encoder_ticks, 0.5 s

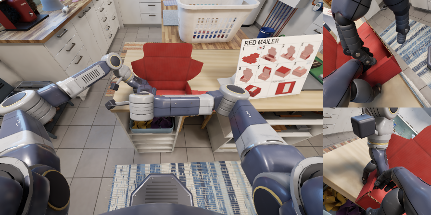R joints 1 73 -83 103 24 -101 86, 451 78 984, 21 1 -98, 98 6 21, 52, tips 15 13 124, 21 80 126, 4 80 125, -12 81 122, -28 82 109. L joints 35 78 -86 71 106 -72 -61, 525 105 919, 0 6 -100, 3 100 6, 4, tips 16 -51 120, 21 -70 125, 4 -70 123, -12 -70 120, -28 -88 110. Torso joints 571. Base. Head 0 54. Camera 104 0 1425, 58 0 -81, 0 -100 0
2056,2877,1102,3220,2324,894,3030,52,15,13,124,21,80,126,4,80,125,-12,81,122,-28,82,109,2445,2932,1073,2853,3252,1228,1352,4,16,-51,120,21,-70,125,4,-70,123,-12,-70,120,-28,-88,110,571,0,0,2048,2047,2666

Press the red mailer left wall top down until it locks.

2061,2857,1084,3204,2309,917,3032,52,15,13,124,21,80,126,4,80,125,-12,81,122,-28,82,109,2438,2932,1071,2839,3251,1227,1349,0,16,-72,109,20,-53,120,5,-64,121,-12,-66,120,-28,-88,110,570,0,0,2048,2047,2665
